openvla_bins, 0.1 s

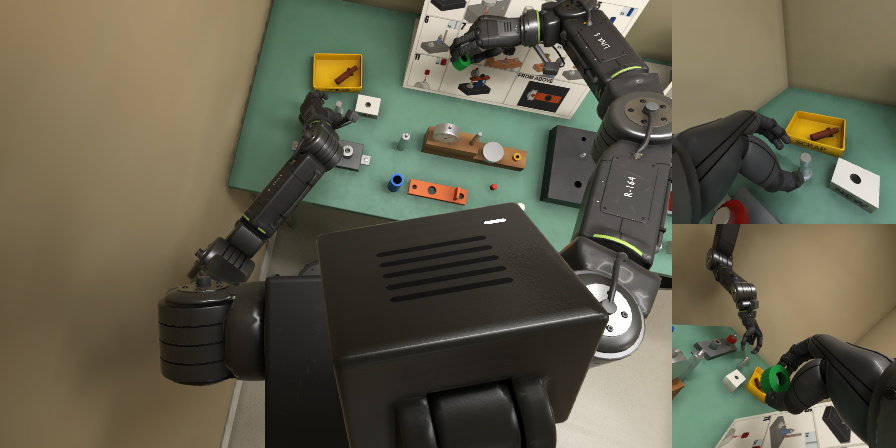R 258 -340 867, -50 13 85, -86 -6 -50, 28, tips 14 17 105, 20 59 105, 5 57 105, -9 36 47, -18 35 43. L -13 -268 975, 42 -25 87, 67 73 -11, 39, tips 13 -13 104, 20 -64 105, 5 -65 105, -8 -34 56, -18 -33 50. Base. Camera 1004, 0 -15 -99

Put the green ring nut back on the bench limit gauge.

128 128 128 128 128 128 41 128 128 128 128 128 128 128 128 128 128 128 128 128 128 128 131 126 135 128 128 128 109 128 124 128 128 129 128 128 129 128 128 128 128 128 128 128 128 128 128
